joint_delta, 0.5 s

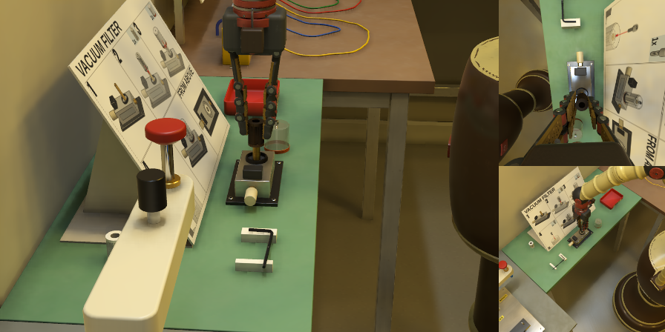R joints -36 17 28 96 0 39 -68, 474 325 102, 0 0 -100, 97 24 0, 24. Torso joints 255. Camera 76 1458 616, 31 -84 -44, -94 -33 -1

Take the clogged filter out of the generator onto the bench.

R500485490502500523501495
